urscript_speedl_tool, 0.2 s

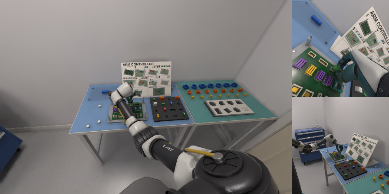R -102 606 614, 14 99 4, -11 -2 99, 10, tips 14 33 124, 22 58 125, 5 58 125, -10 43 56, -22 41 51. Base. Head -36 40. Camera 687, 2 68 74, 100 -3 0

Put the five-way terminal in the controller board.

speedl(in_tool([0.121, 0.045, -0.004, 0.00, 0.00, 0.00]), a=5)
rq_move(255)
set_thumb([0.000, 0.000, 0.000])
set_index([0.000, 0.000, 0.000])
set_middle([0.000, 0.000, 0.000])
set_ring([0.000, 0.000, 0.000])
set_little([0.000, 0.000, 0.000])
set_base([0.000, 0.000, 0.00])
set_head([0.00, 0.00])
